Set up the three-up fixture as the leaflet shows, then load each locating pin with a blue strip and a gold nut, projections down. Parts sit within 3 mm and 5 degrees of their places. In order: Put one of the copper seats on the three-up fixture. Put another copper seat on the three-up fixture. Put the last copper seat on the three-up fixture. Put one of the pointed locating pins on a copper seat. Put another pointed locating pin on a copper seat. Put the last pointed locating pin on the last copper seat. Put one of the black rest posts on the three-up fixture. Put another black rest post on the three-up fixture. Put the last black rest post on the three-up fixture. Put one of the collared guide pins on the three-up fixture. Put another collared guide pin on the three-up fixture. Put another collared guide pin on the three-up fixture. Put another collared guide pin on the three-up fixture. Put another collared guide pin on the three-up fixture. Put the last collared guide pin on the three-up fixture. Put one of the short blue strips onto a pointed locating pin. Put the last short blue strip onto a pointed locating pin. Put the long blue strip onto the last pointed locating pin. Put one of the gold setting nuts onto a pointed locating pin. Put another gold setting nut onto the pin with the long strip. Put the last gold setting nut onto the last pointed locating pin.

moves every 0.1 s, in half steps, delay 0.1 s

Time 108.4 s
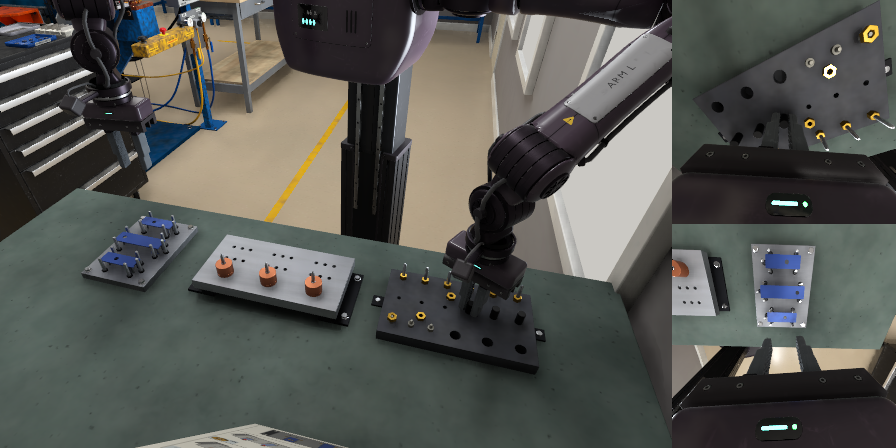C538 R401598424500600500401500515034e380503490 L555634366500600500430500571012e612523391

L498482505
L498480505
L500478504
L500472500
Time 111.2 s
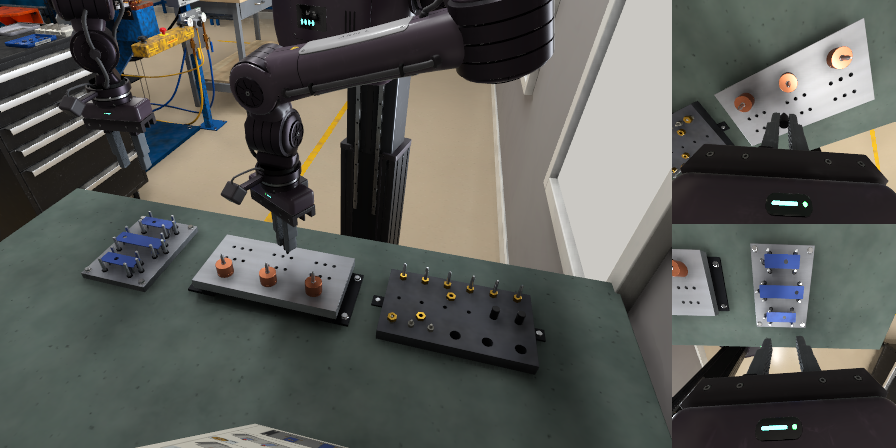C538 R401598424500600500401500515034e380504491 L474617388501600500430500571012e538521363

L439496517
L445498514e441498521
L451500514
L459504512
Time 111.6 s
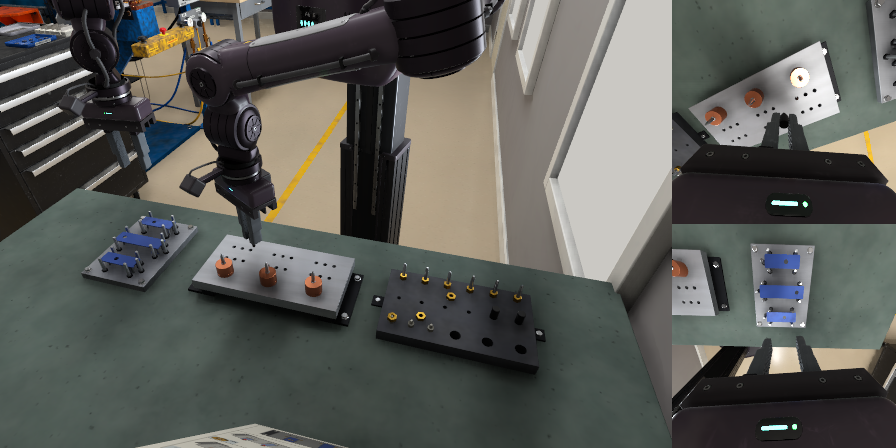C538 R401598424500600500401500515034e380503490 L459616392501600500430500571012e524521367

L469512509
L479520506
L487526506
L494524505
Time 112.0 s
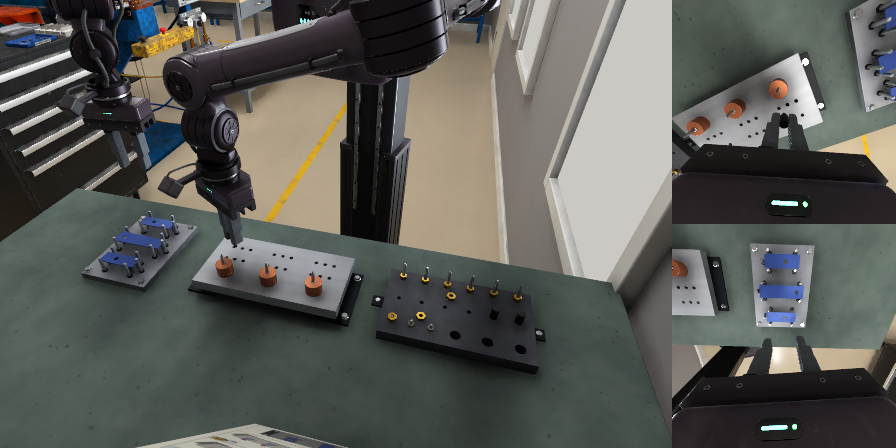C538 R401598425500600500401500515034e380503490 L451619394501600500430500571012e516523371

L499522503
L503516501
L503508501
L503504501
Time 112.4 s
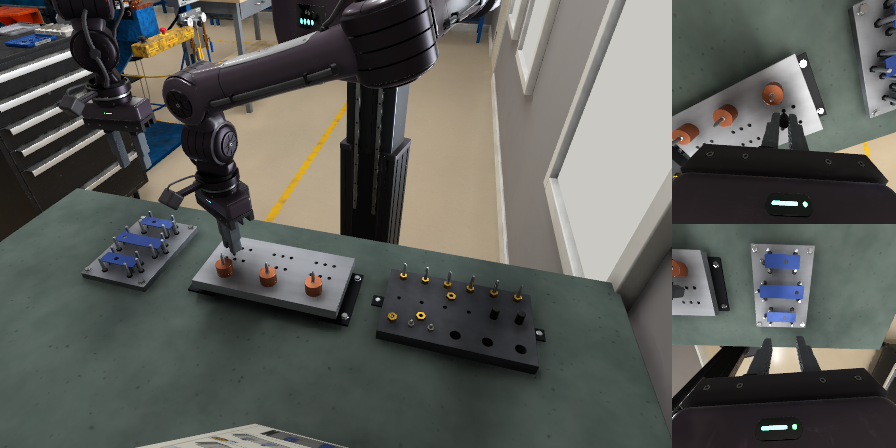C538 R401598424500600500401500515034e380503490 L450624394500600500430500571012e514527372

hold
hold
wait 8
L505498502
hold
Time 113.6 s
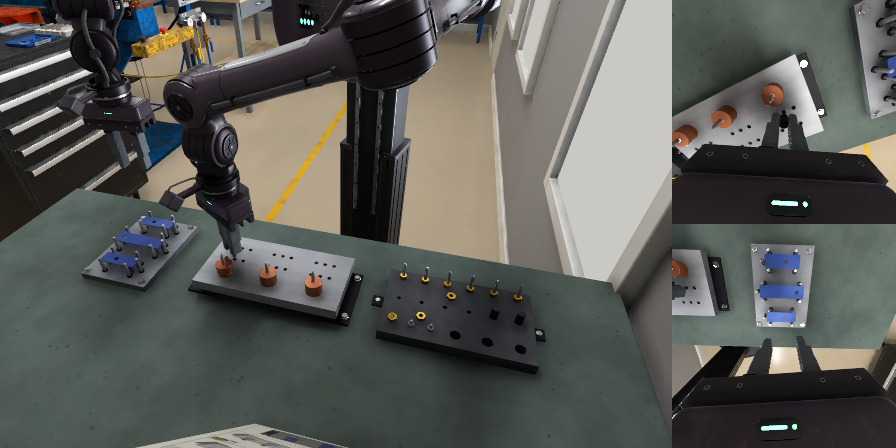C538 R401598424500600500401500515034e380503490 L450625394500600500430500571012e514527372

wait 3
L503500501
hold
L503500501
L502502499
L503504501
L503504501
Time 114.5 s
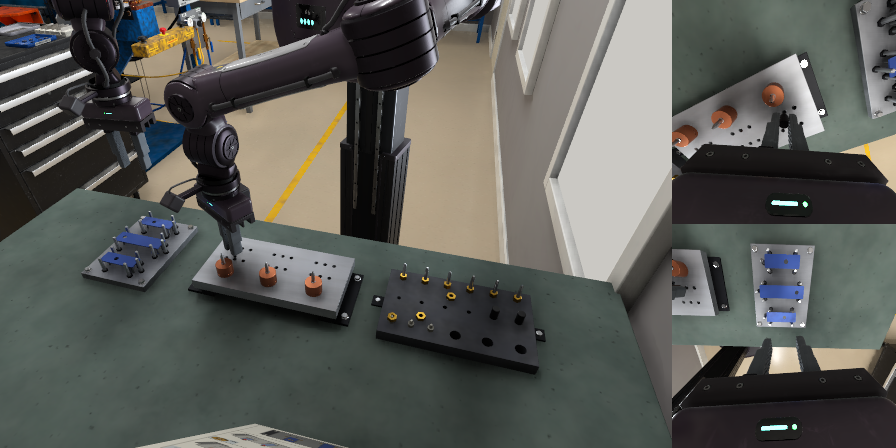C538 R401598424500600500401500515034e380503490 L450626394500600500430500571012e515527372

L503506501
L503506501
L503504501
L505506502
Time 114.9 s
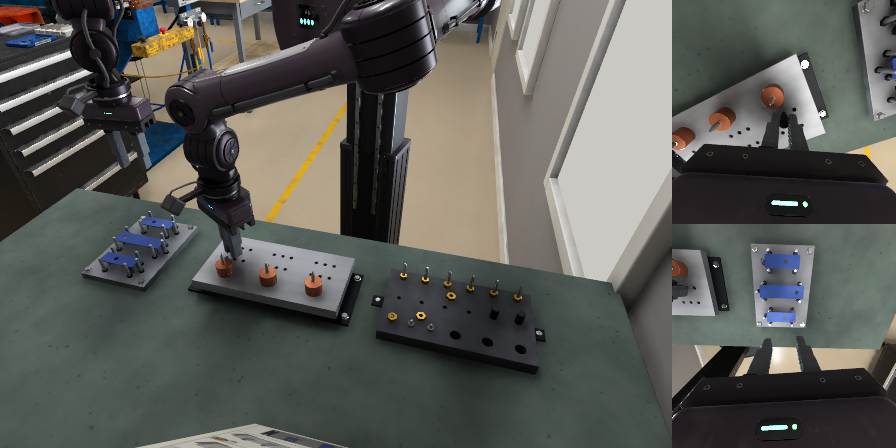C538 R401598424500600500401500515034e380503490 L450627394500600500430500571012e514528372

L505506502
L505504502
hold
hold
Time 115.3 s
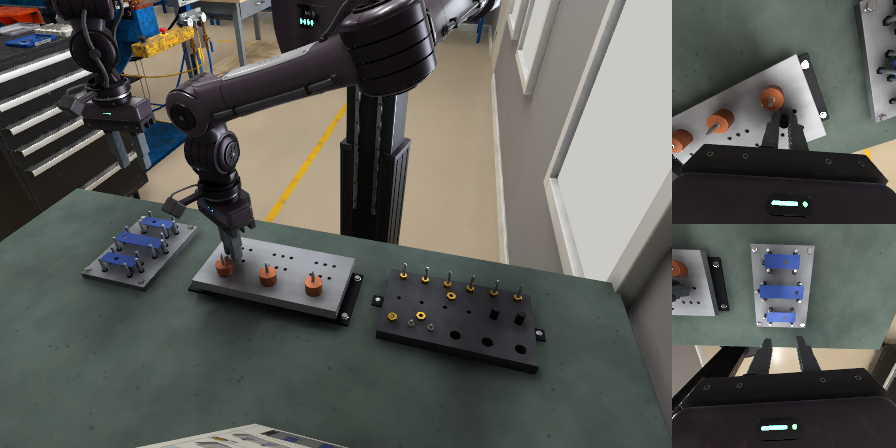C538 R401598424500600500401500515034e380503490 L450628394500600500430500571012e514529372

hold
L505500502
L504502500
L504504500
L505504502
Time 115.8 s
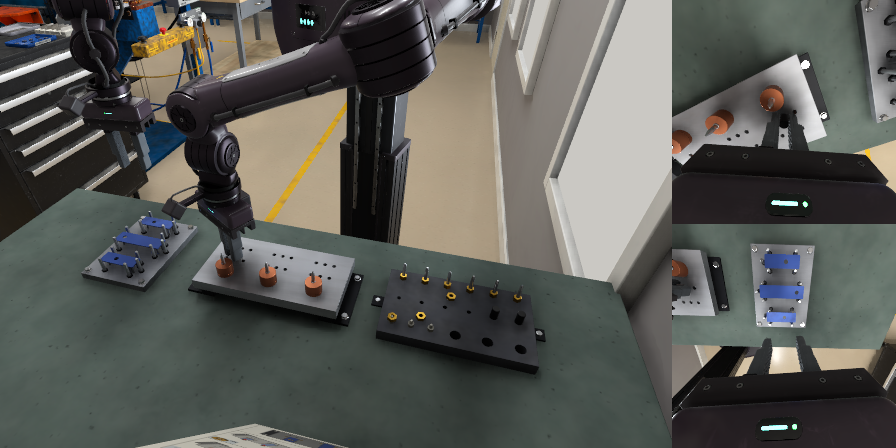C538 R401598424500600500401500515034e380503490 L450629394500600500430500571012e514529372

L505506502
L504508500
L503510501
hold
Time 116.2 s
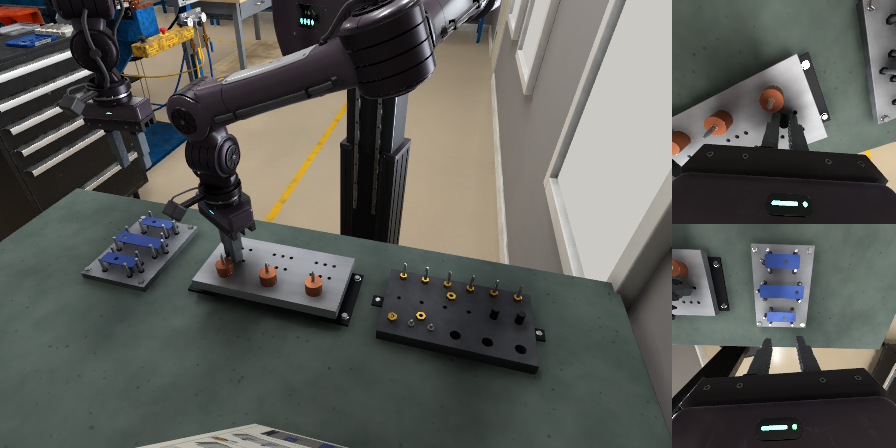C538 R401598425500600500401500515034e380503490 L450629394500600500430500571012e514530373

L503512501
hold
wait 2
L504508500
L504506500
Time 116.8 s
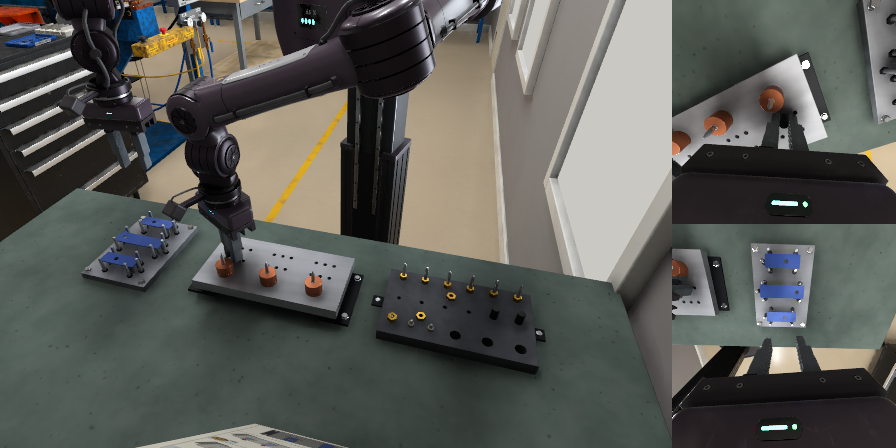C538 R401598425500600500401500515034e380503490 L450630394500600500430500571012e514530373

L504502500
L505500502
hold
L505500502500500500514
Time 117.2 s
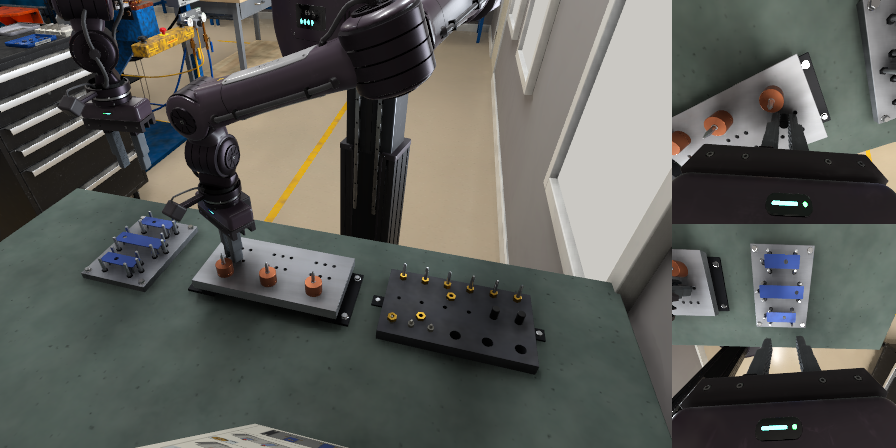C538 R401598424500600500401500515034e380503490 L450630394500600500430500571012e514530373

L504500500500500500510
hold
hold
L503498501
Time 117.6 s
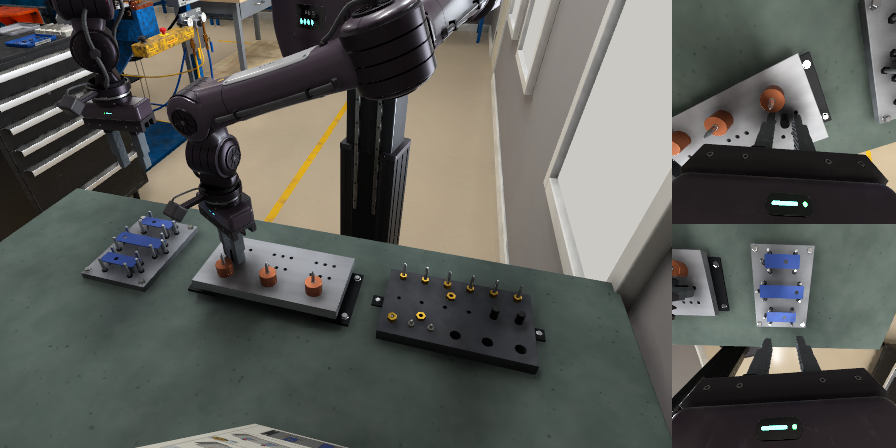C538 R401598424500600500401500515034e380503490 L450630394500600500430500571022e514530372

hold
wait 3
L503494501
L503490501
L503484501
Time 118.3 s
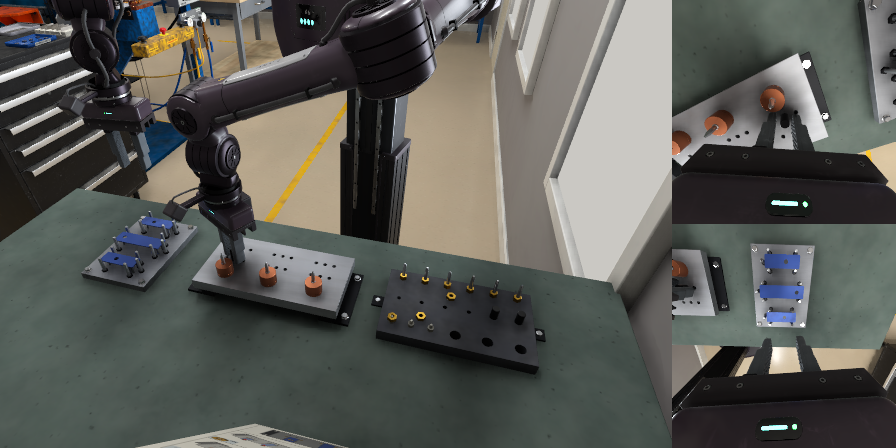C538 R401598424500600500401500515034e380503490 L450629394500600500430500571022e514530372

L503478501e497482499
L503474501
L504472500
L508470498
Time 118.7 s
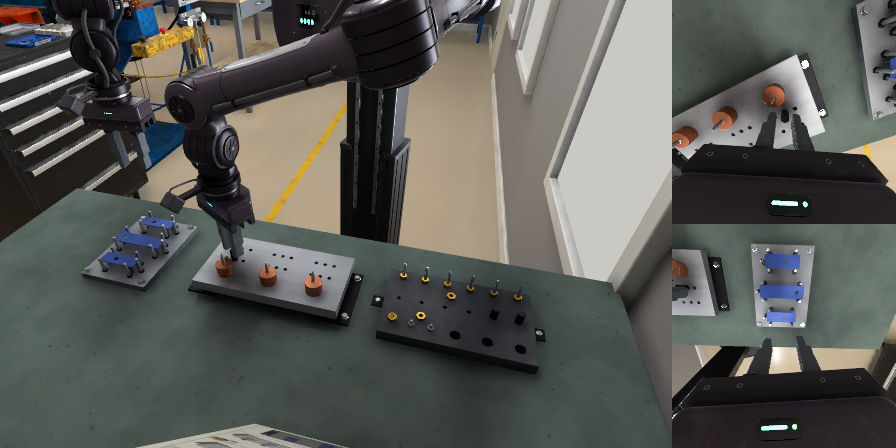C538 R401598424500600500401500515034e380503490 L450625394500600500430500571022e515526372

L512468496
L519470497
L527476495
L538484492
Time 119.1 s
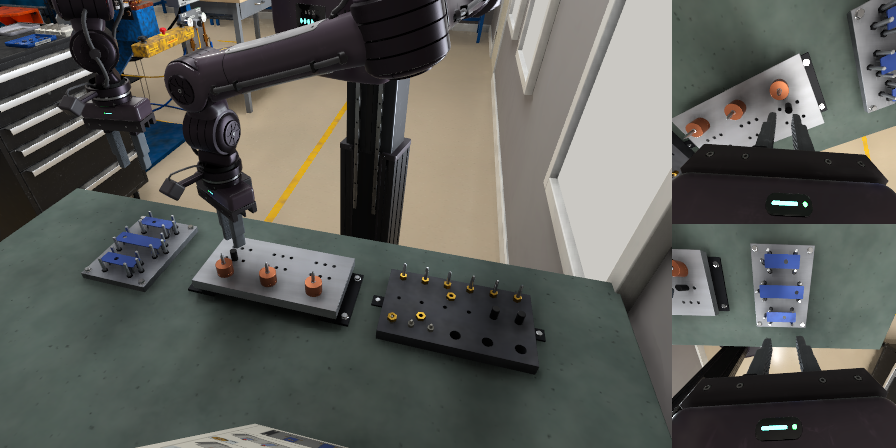C538 R401598424500600500401500515034e380503490 L453618393500600500430500571022e518523370

L547492492
L555496488
L562498485e549492482
L571500485
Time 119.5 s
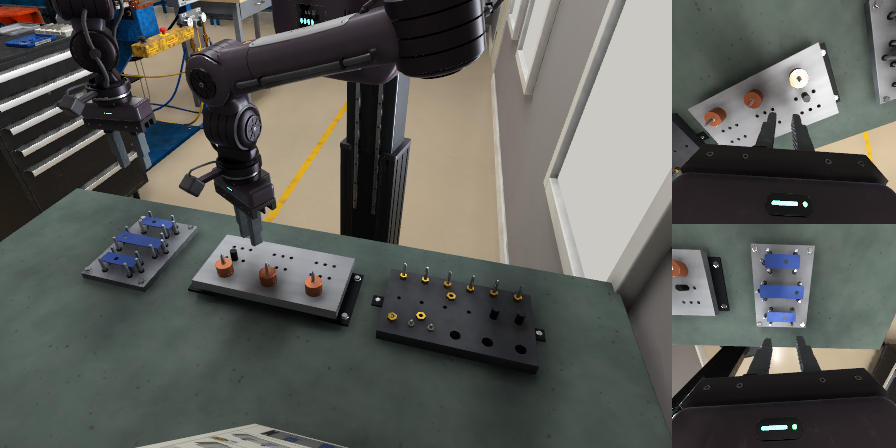C538 R401598424500600500401500515034e380503490 L462616391500600500430500571022e527522366

L580498482
L589498480
L593500480
Re500500496 L593500480e588490496
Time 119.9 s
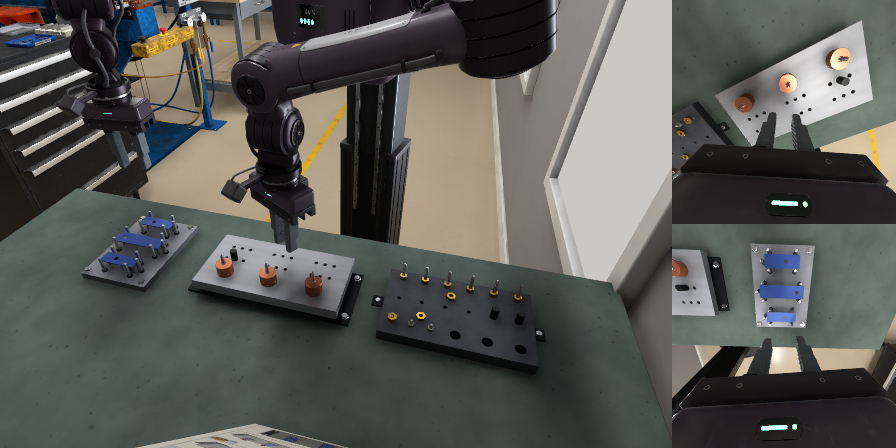C538 R401598424500600500401500515034e380503490 L479616386500600500430500571022e543520362

L590500479
L589500477
L591500477
L591500477
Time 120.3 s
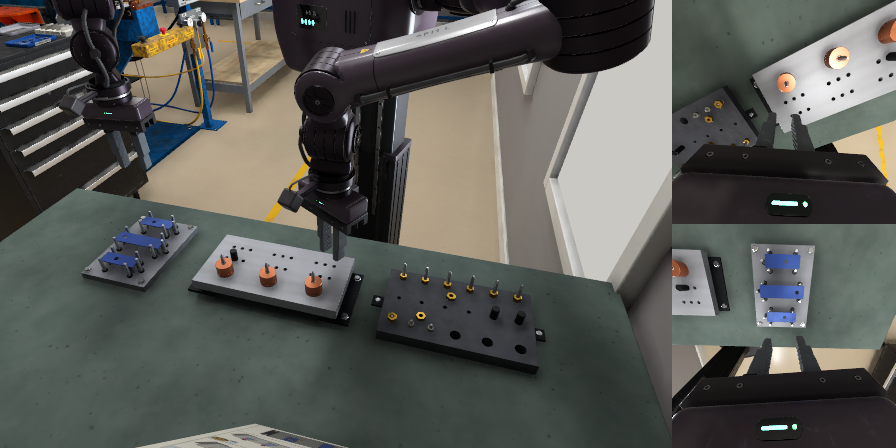C538 R401598424500600500401500515034e380503491 L499616381500600500430500571022e565519362

L591500477e590494531
L591498477
L590496479
L590498479
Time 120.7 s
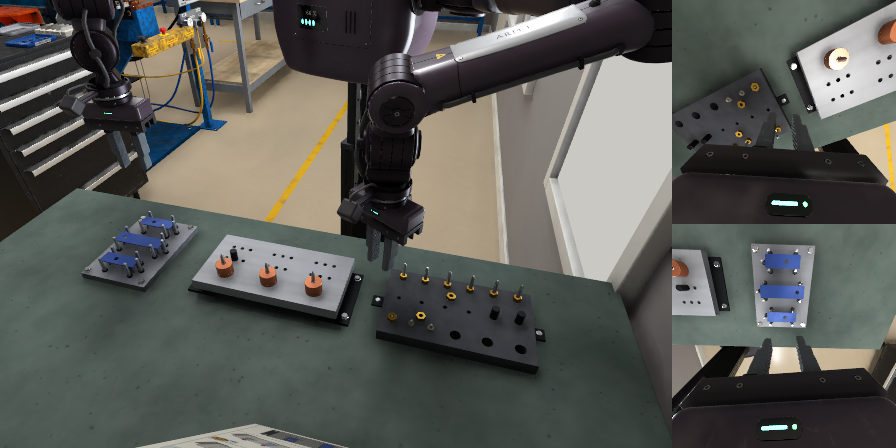C538 R401598424500600500401500515034e380503490 L519616375500600500430500571022e587518370

L590500479
L590498479
L587498481
L578498481
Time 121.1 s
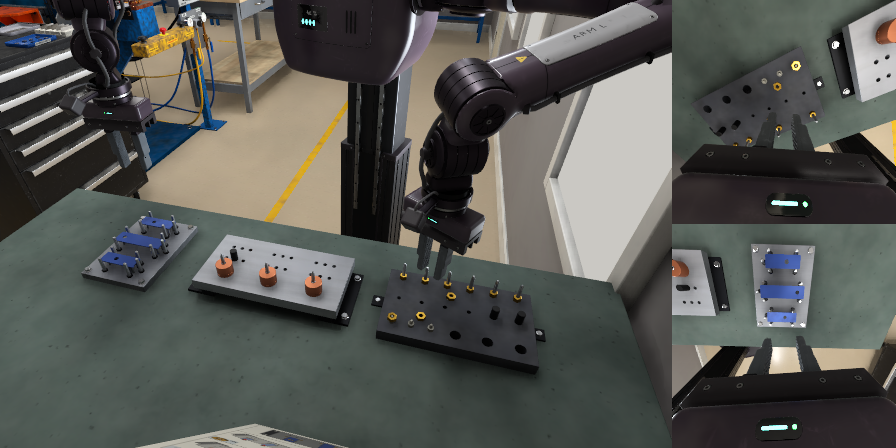C538 R401598424500600500401500515034e380503490 L539616370500600500430499571022e607519384

L570500483
L561502487
L553502489
L544508489
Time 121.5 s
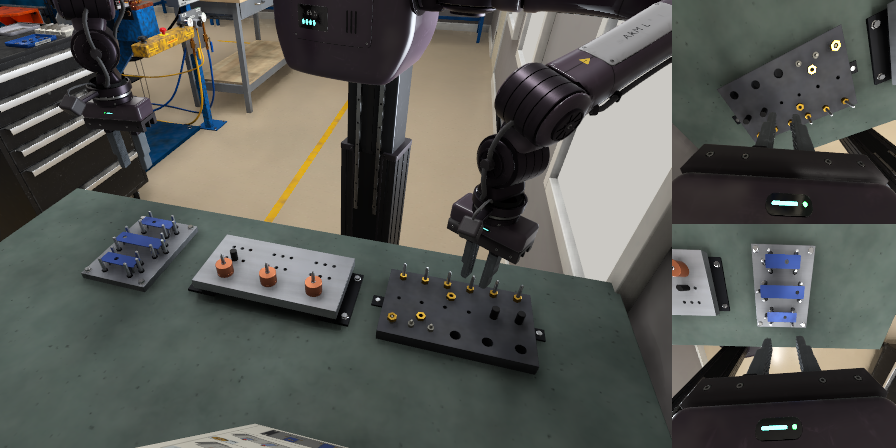C538 R401598424500600500401500515034e380503490 L555616366500600500430500571022e617521397

L536516491e510510520
L527524495
L520532499
L512538501
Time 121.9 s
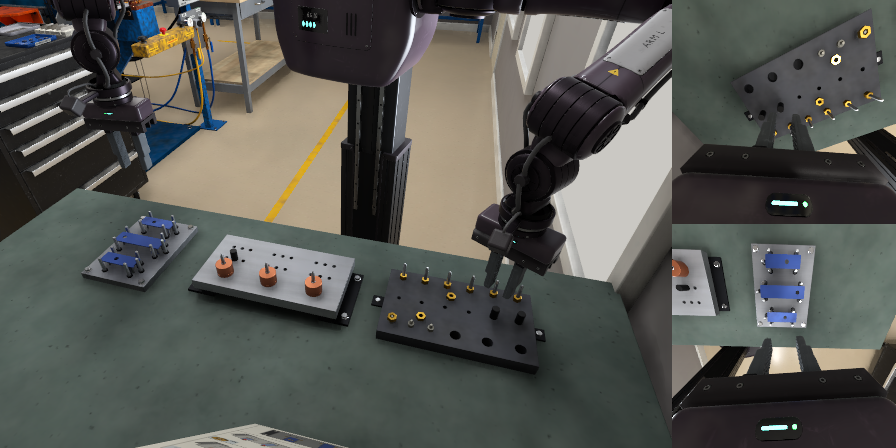C538 R401598424500600500401500515034e380504490 L564620364500600500430500571022e620523403

L504540500
L500534500
L499526503
L500522504
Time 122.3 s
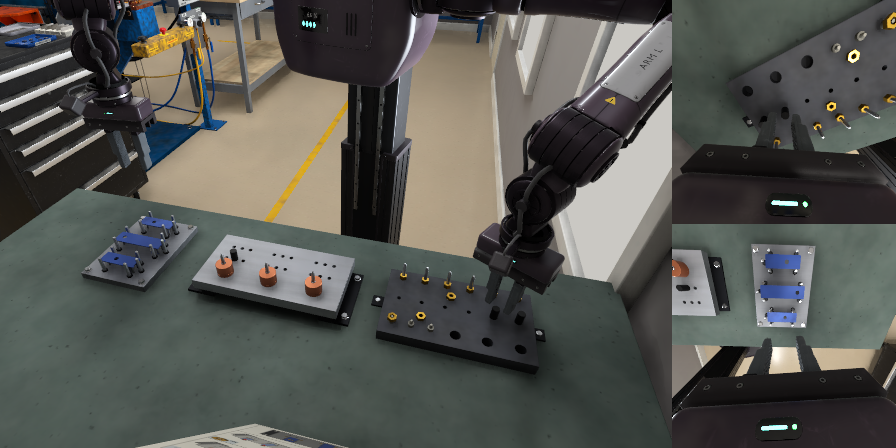C538 R401598424500600500401500515034e380504490 L565629363500600500430500571022e618523400

L501518502
L499514503
L499510503
hold
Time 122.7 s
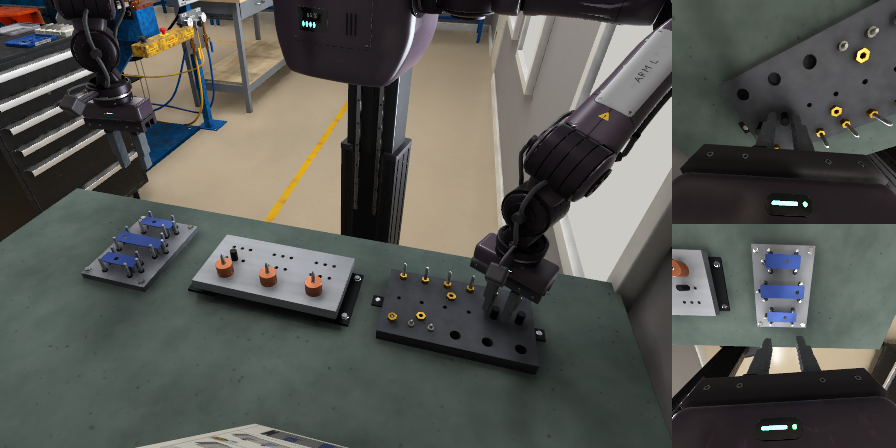C538 R401598424500600500401500515034e380504490 L565633363500600500430500571022e617523398

L499500503
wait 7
L499498503
hold
hold
L499500503
L499502503500500500478
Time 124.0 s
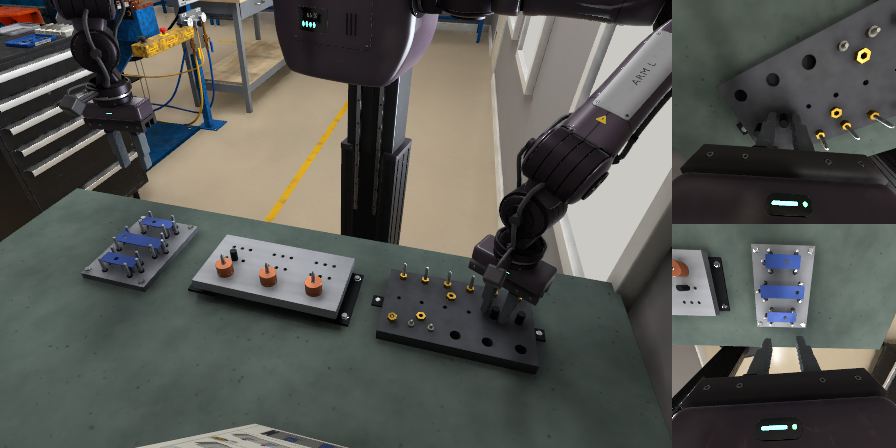C538 R401598424500600500401500515034e380504490 L565634364500600500430500571022e617523397

hold
hold
hold
hold
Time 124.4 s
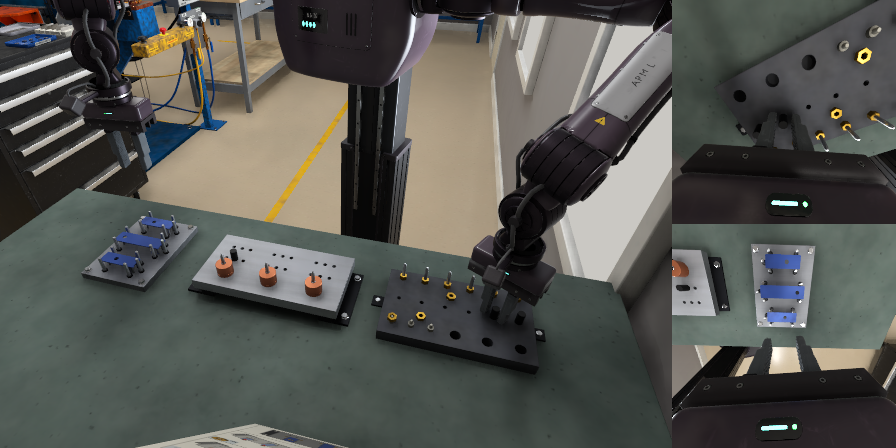C538 R401598424500600500401500515034e380504490 L565634364500600500430500571015e616523397

hold
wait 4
L499494503
L499490503
L499484503
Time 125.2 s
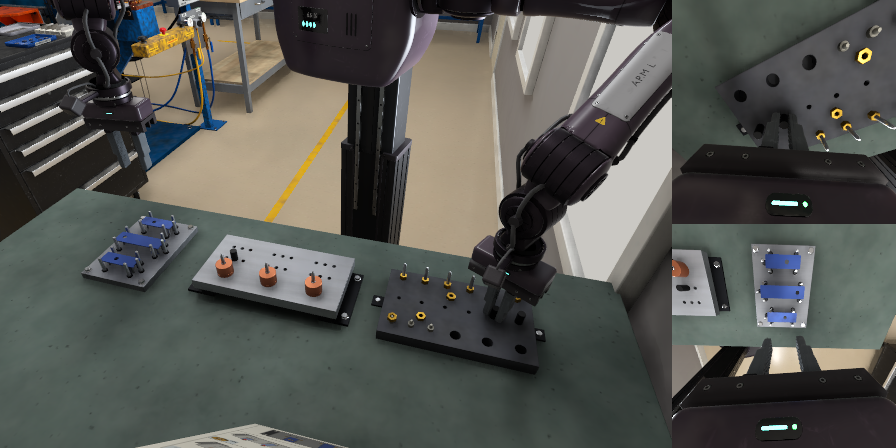C538 R401598424500600500401500515034e380504490 L565634363500600500430500571012e617523397

L499480503
L499478503
L499478503
L499472503
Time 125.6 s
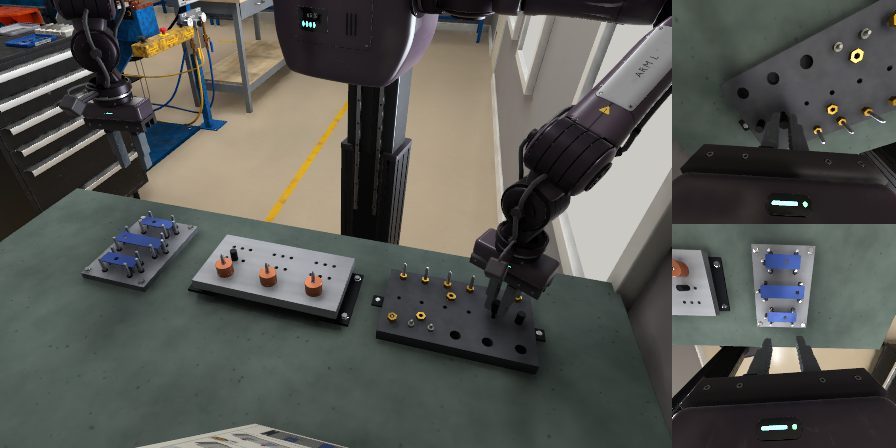C538 R401598424500600500401500515034e380504491 L565630364500600500430500571012e618523399

L497466504
L493462504
L487462506
L479466511
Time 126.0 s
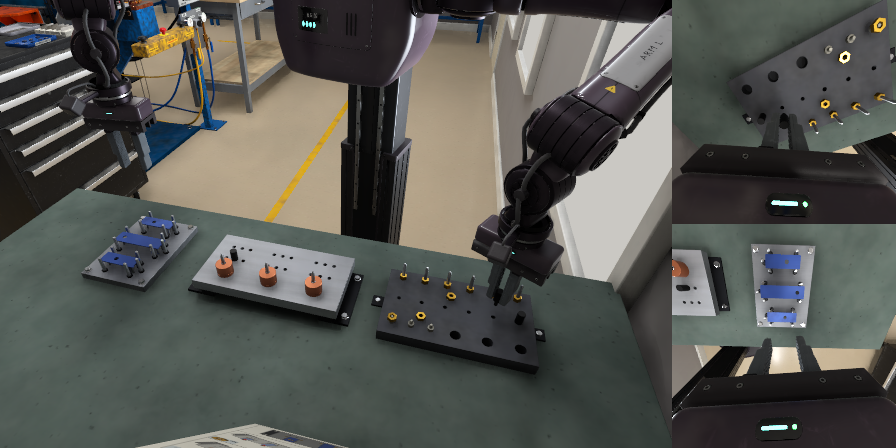C538 R401598424500600500401500515034e380504490 L564623364500600500430500571012e619523402

L469472513
L459482516
L449490519
L442496522
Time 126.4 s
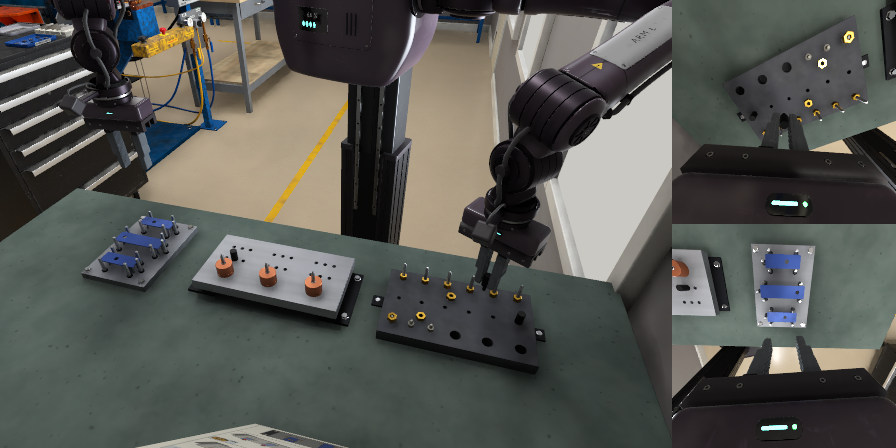C538 R401598424500600500401500515034e380504490 L557617366500600500430500571012e618522399

L436498523e461490444
L429498527
L424498531e440492429
L420496531
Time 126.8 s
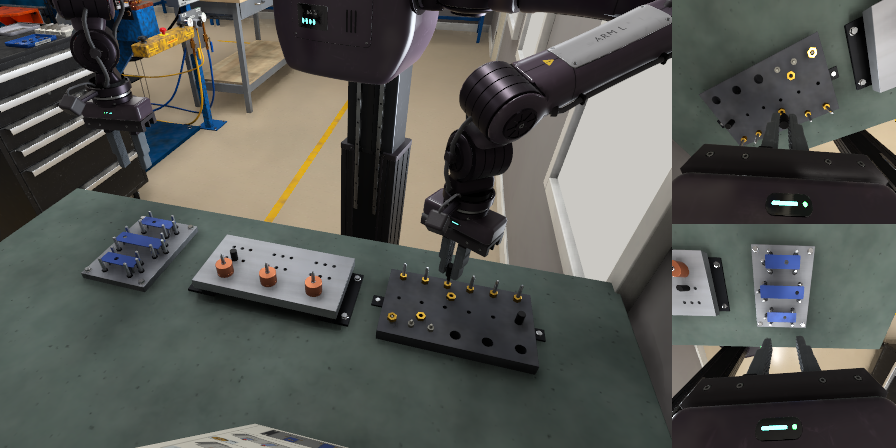C538 R401598424500600500401500515034e380503490 L543617371500600500430500571012e609521387

L416494529
L415496531
L413496532
L415498531e401498449
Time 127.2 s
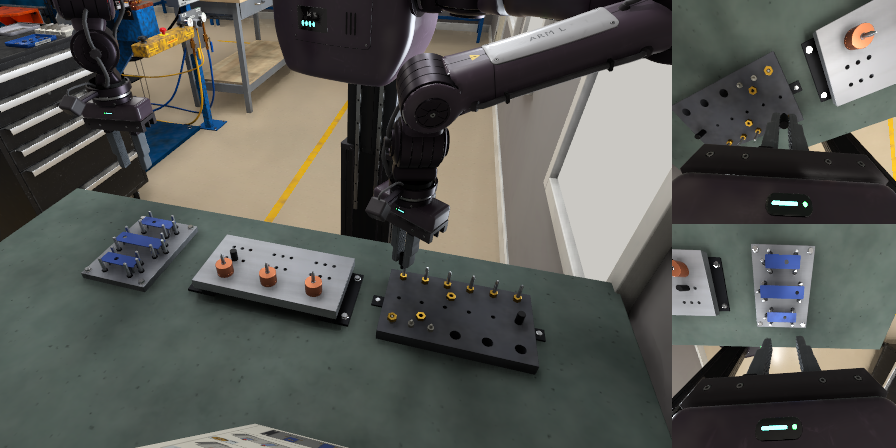C538 R401598424500600500401500515034e380504490 L524616378501600500430500571012e592520372

L417500531
L417500531
L419502530
L422502528
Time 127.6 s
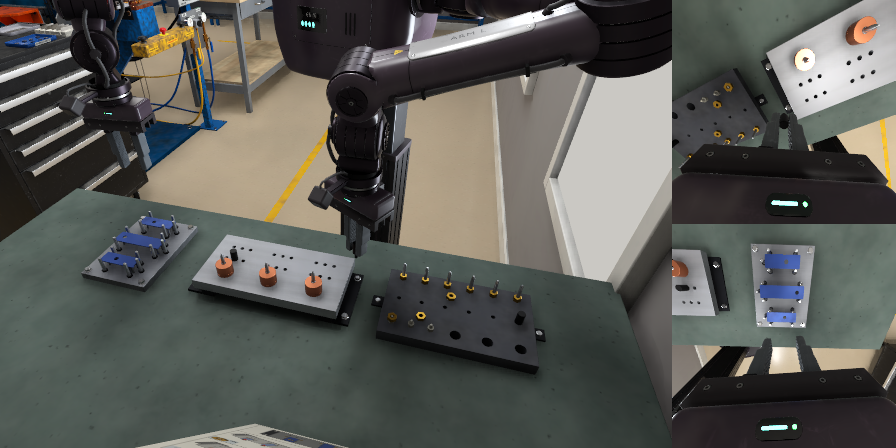C538 R401598424500600500401500515034e380504491 L505616385500600500430500571012e569521363

L429500527e411502493
L435500526
L440500523
L445500521
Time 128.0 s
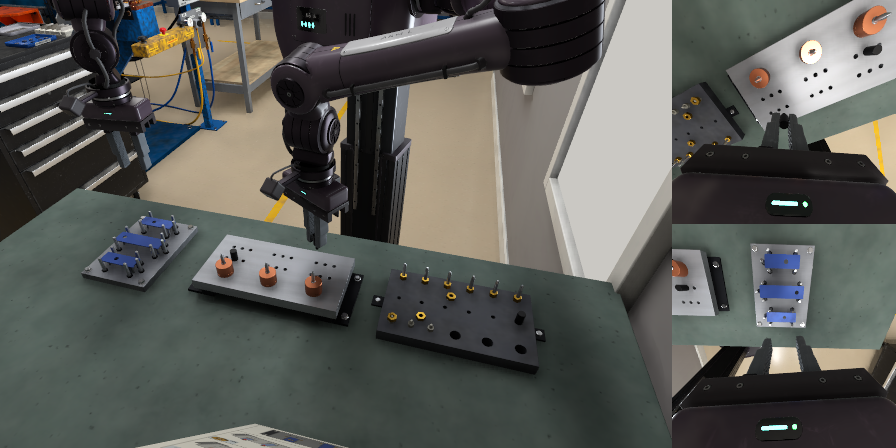C538 R401598424500600500401500515034e380504491 L488617391501600500430500571012e550522361

L453500517
L462504514
L471512513
L479520508
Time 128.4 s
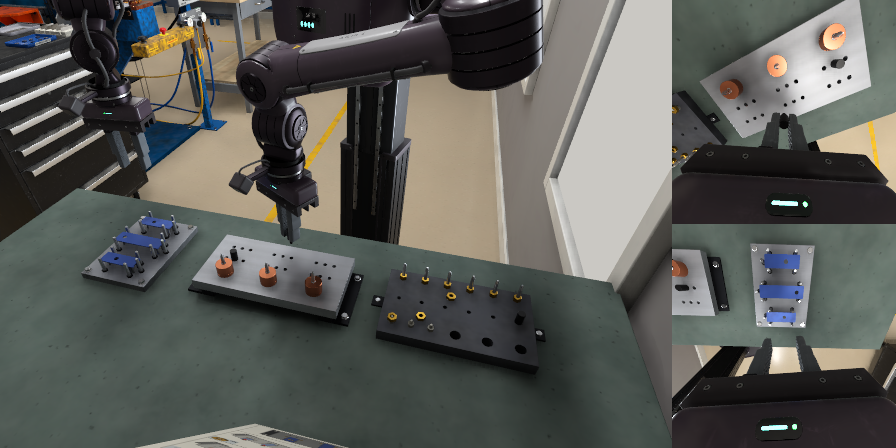C538 R401598425500600500401500515034e380504491 L477618395500600500430500571012e538524363

L487524506
L495524503
L501522502
L503518501
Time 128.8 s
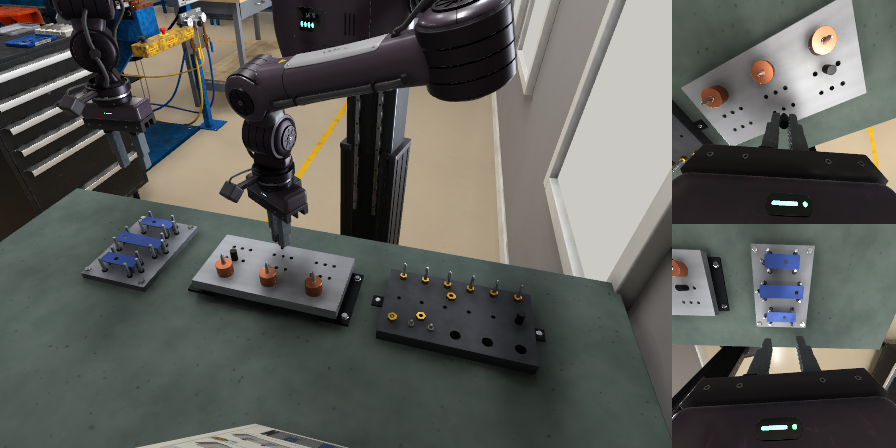C538 R401598424500600500401500515034e380504491 L473623396500600500430500571012e533527364

L504512503
hold
L501500502
hold
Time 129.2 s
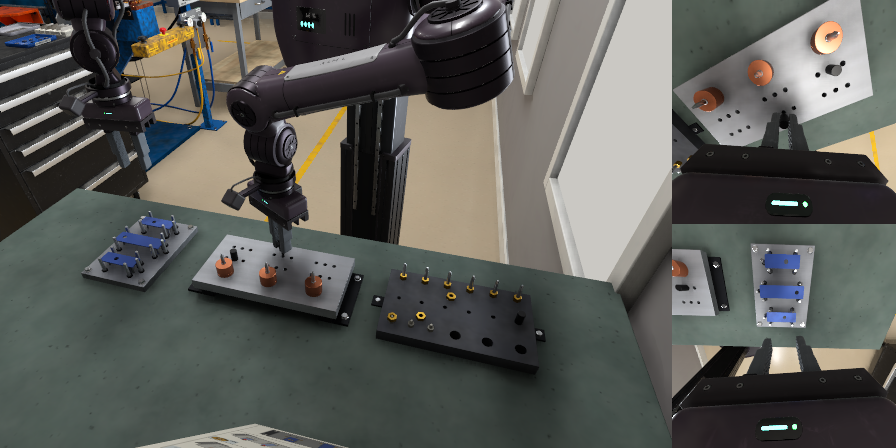C538 R401598424500600500401500515034e380504491 L473626396500600500430500571012e533529364

hold
hold
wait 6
L504498500e498494501
L506498499
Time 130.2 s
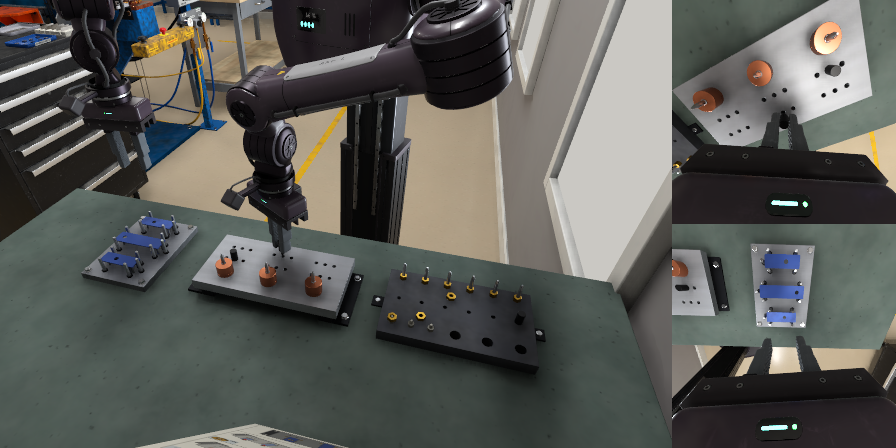C538 R401598424500600500401500515034e380504491 L473626396500600500430500571012e533529364

L504500500
hold
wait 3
L502498499
L502500499
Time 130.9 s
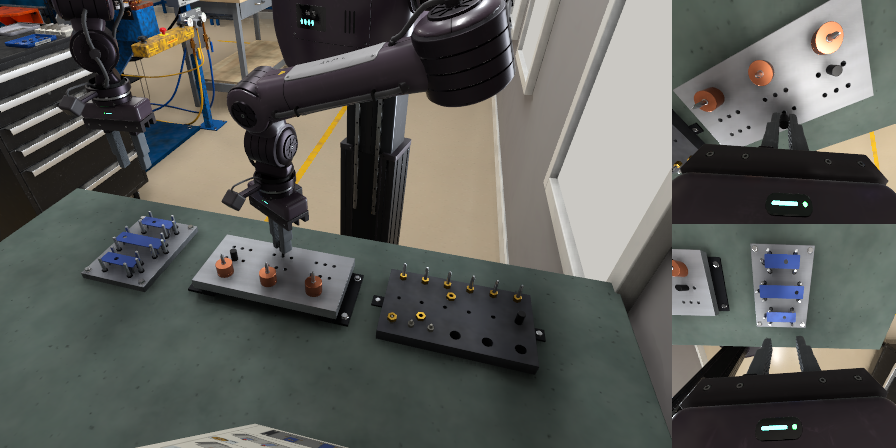C538 R401598424500600500401500515034e380503490 L473626396500600500430500571012e533528364

hold
L503502501
L501504502
L503506501
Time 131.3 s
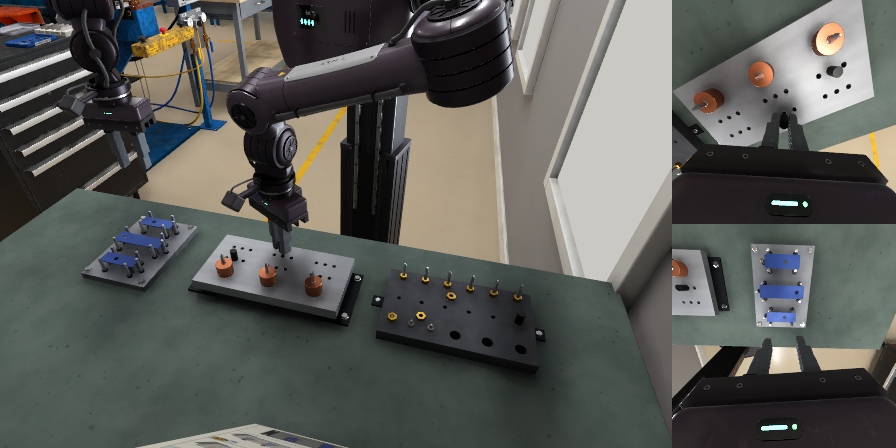C538 R401598424500600500401500515034e380503490 L473627396500600500430500571012e533529364

L503508501
L503508501
L503506501
L503504501
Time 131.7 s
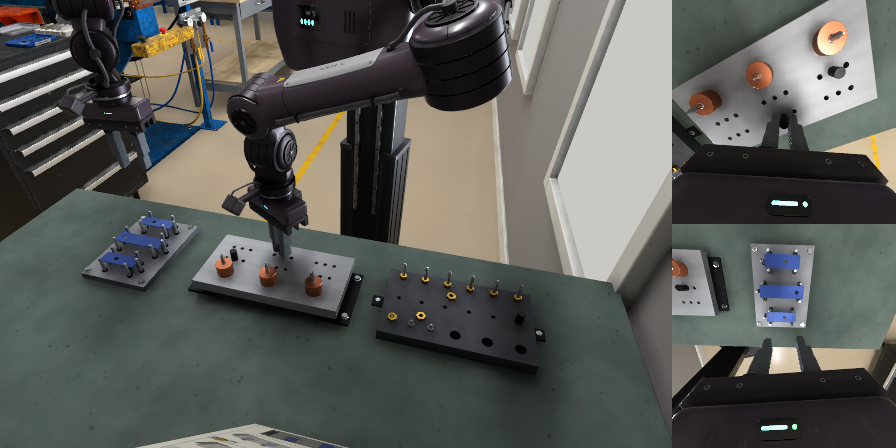C538 R401598424500600500401500515034e380503490 L473628396500600500430500571012e533530365

hold
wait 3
L503500501
L503502501
L503504501
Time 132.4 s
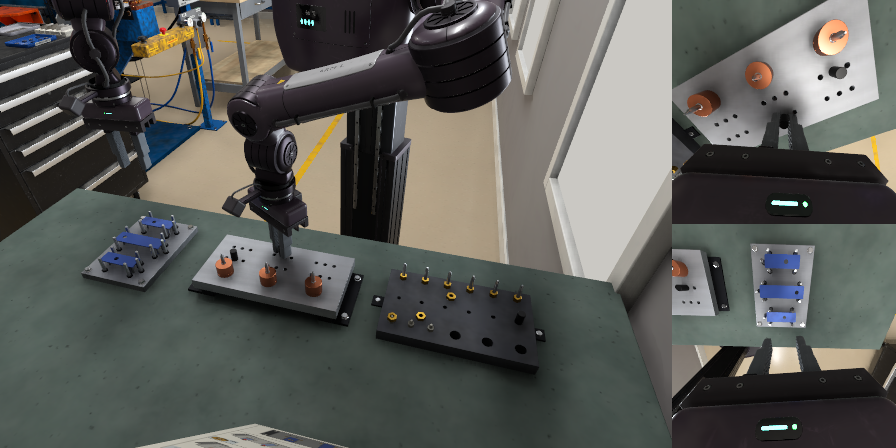C538 R401598424500600500401500515034e380503490 L473629396500600500430500571012e533530365

L503506501
L503506501
L503506501
L503508501
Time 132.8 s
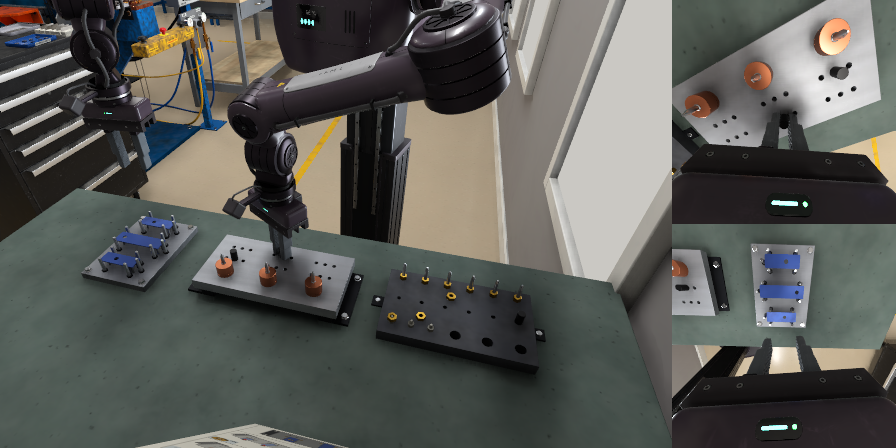C538 R401598425500600500401500515034e380503490 L473630396500600500430500571012e532531365

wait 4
L503506501
L503504501
L503502501
L503500501
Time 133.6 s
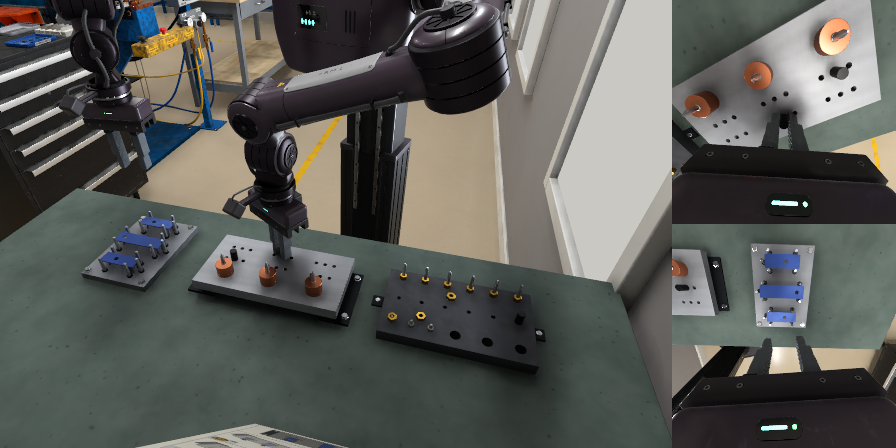C538 R401598424500600500401500515034e380503490 L473630396500600500430500571012e532531365

hold
L503500501498500501514
L503500501500500500510
L503500501500500500500
hold
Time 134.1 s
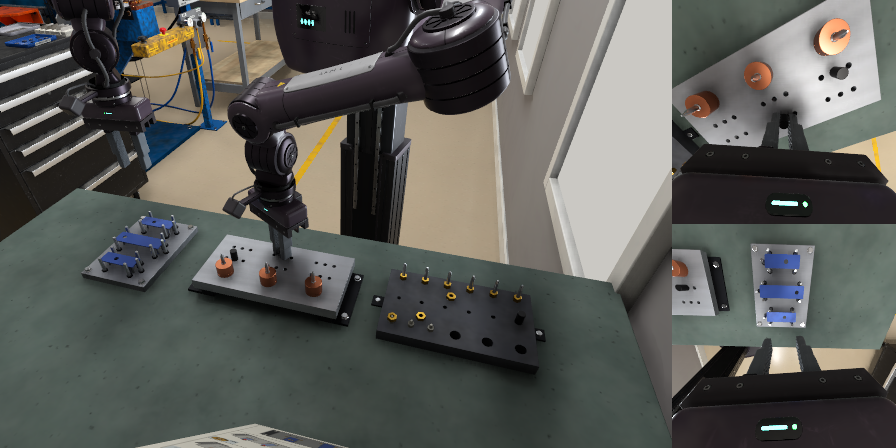C538 R401598425500600500401500515034e380503490 L473630396500600500430500571012e532531365

hold
hold
L503498501
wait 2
L503494501
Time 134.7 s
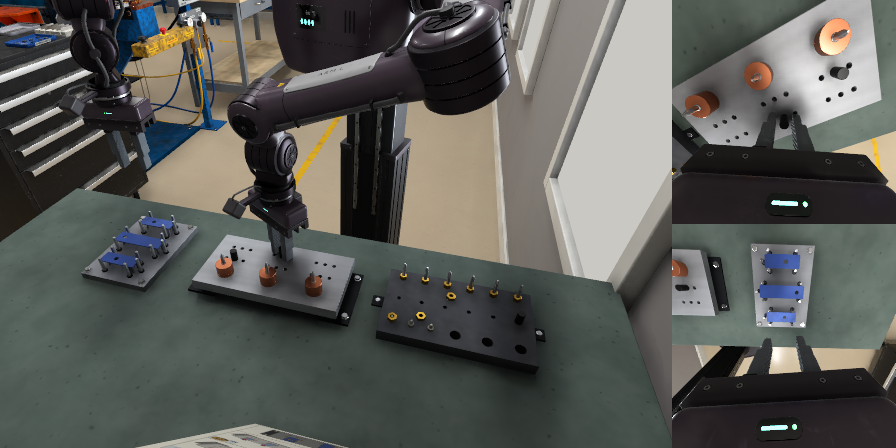C538 R401598424500600500401500515034e380503490 L473630396500600500430500571022e532531365

L503490501
L504484503
L504478503
L503476501
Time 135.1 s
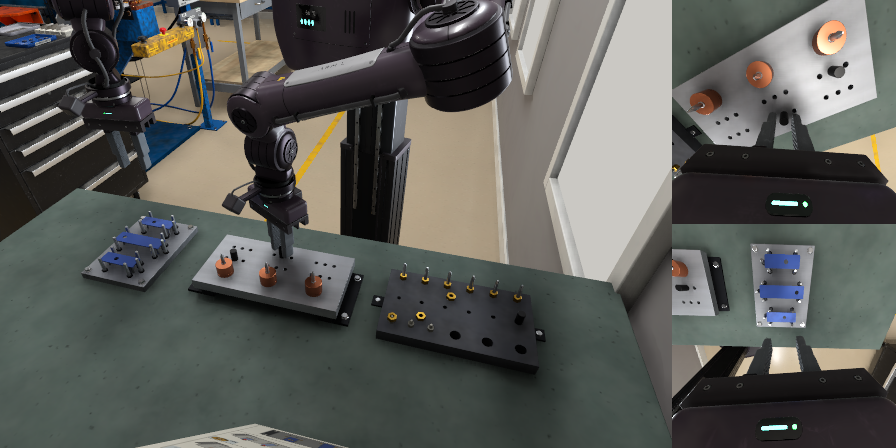C538 R401598424500600500401500515034e380503490 L473627396500600500430500571022e533530365

L504474498
L505470497e504478496
L512468496
L522472495
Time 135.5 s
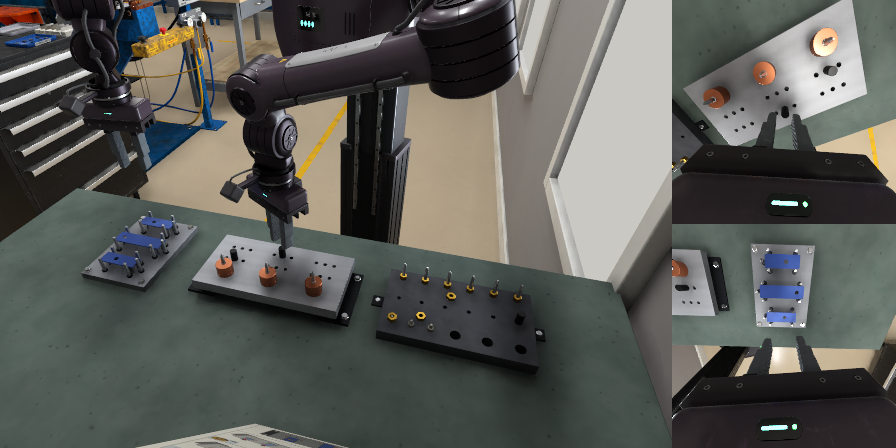C538 R401598424500600500401500515034e380504491 L473621396500600500430500571022e534526364

L529478495
L538486490
L547492487
L555498484
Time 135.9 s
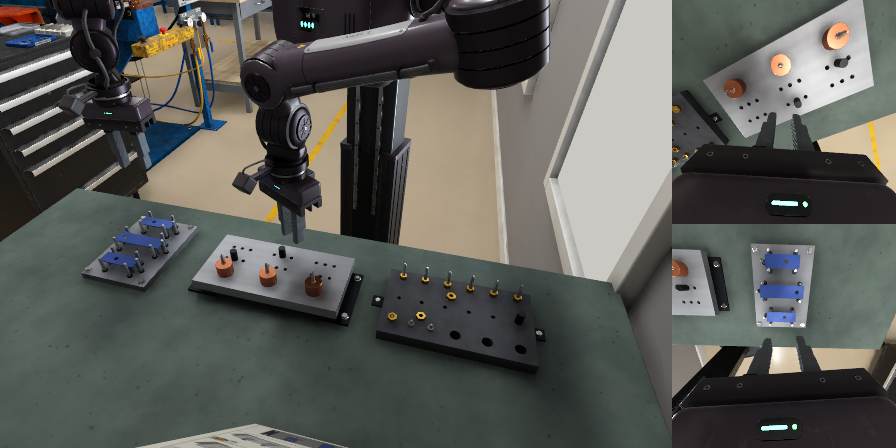C538 R401598424500600500401500515034e380504491 L480617394500600500430500571022e540523362

L560500481
L570498478e571488498
Re501496493 L575498476
L580498473
